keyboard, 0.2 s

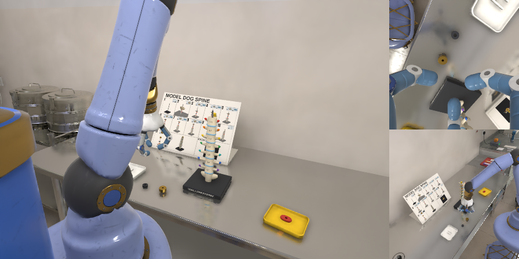R -133 359 748, 6 99 13, 41 -14 90, 37, tips 0 -32 135, 21 12 132, -20 12 132. Base. Camera 525, 1 35 94, 100 -4 0

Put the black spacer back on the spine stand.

> a14 f27 w5 k4 j2 x3 thumb 0 4 -1
